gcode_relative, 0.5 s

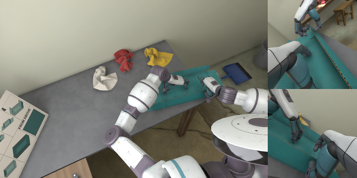R 624 -252 785, 21 -2 -98, 97 -7 21, 23, tips 25 29 132, 25 89 135, 8 55 93. L 693 -82 756, 1 -1 -100, 2 100 -1, 119, tips 21 20 148, 30 -135 150, 5 -139 149. Base. Camera 47 354 2007, 51 -12 -85, -29 -96 -4

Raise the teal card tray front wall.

T1 G91 G1 X12.7 Y0.0 Z-7.6 A0.5 B3.6 C0.0 S21.5
T1 M100 (thumb) -0.4 -0.5 0.9
